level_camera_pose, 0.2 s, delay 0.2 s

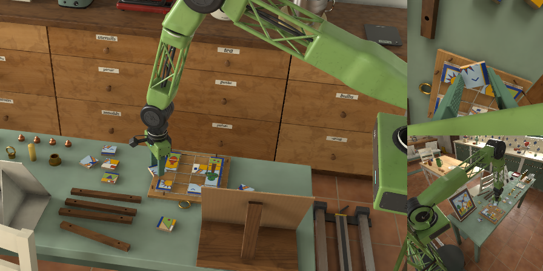R -100 1215 1448, 0 100 0, -47 0 89, 49. Base. Camera 1262, 3 59 81, 100 -5 0
R475804612500600500453500589049 B500500500

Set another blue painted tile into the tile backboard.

R481804612500600500410500544043
